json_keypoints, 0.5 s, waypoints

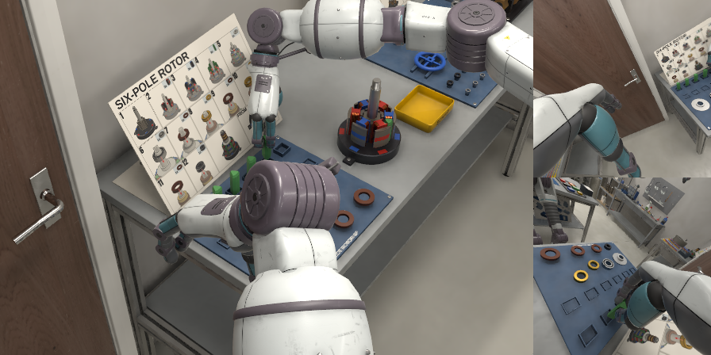R 859 -228 90, 0 0 -100, -33 94 0, 6, tips 21 44 152, 34 71 155, 8 70 153. L 586 356 437, 0 0 -100, -100 0 0, 119, tips 21 14 152, 30 -130 154, 6 -130 154. Camera 219 851 1242, 36 -60 -72, -86 -51 0
{"right": {"points": [858.7, -228.2, 209.6, 863.5, -240.1, 89.5, 854.8, -215.4, 89.6], "thumb": [20.9, 43.7, 152.4], "index": [34.0, 71.2, 154.6], "middle": [8.5, 69.6, 152.7]}, "left": {"points": [586.1, 356.4, 557.2, 516.5, 356.3, 437.2, 655.5, 356.4, 437.1], "thumb": [21.4, 13.5, 151.9], "index": [29.9, -129.6, 153.6], "middle": [5.8, -130.1, 154.5]}}

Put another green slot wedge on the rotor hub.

{"right": {"points": [823.5, -255.1, 317.3, 824.9, -265.4, 197.3, 822.9, -245.5, 197.2], "thumb": [23.2, 52.1, 150.4], "index": [33.1, 65.2, 152.7], "middle": [8.5, 68.4, 152.1]}, "left": {"points": [585.3, 356.8, 556.9, 515.7, 356.8, 436.9, 654.7, 356.8, 436.9]}}
